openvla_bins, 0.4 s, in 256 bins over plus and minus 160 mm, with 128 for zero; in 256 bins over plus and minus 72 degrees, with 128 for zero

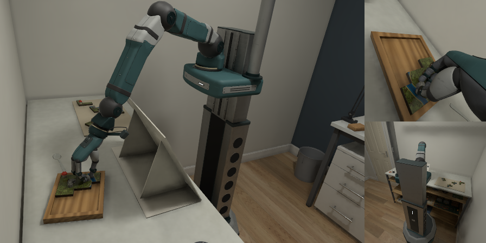R -311 179 851, -3 91 42, -70 28 -66, 6, tips 15 38 124, 21 63 125, 4 55 125. Base. Camera 584, 10 -90 -42

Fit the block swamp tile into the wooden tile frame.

127 130 129 128 128 128 0 129 128 128 128 128 128 128 128 128 128 128 128
